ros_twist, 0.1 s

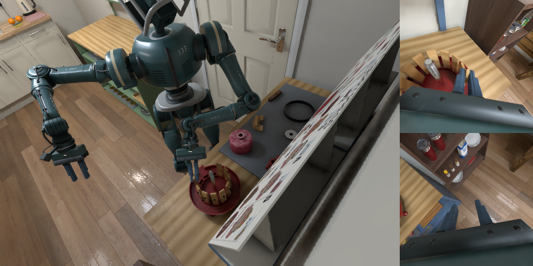R 407 -469 1060, 49 -6 -87, -13 -99 0, 40. L 531 -49 985, 76 -18 -62, -23 -97 0, 9. Base. Camera 924 -15 1701, -64 5 -76, 26 95 -16

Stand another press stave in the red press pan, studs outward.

right_twist: {linear: {x: 0.000, y: 0.000, z: 0.000}, angular: {x: 0.00, y: 0.00, z: 0.00}}
right_gripper: {position: 0.040}
left_twist: {linear: {x: 0.000, y: 0.000, z: 0.000}, angular: {x: 0.00, y: 0.00, z: 0.00}}
left_gripper: {position: 0.000}
cmd_vel: {linear: {x: 0.000, y: 0.000}, angular: {z: 0.00}}
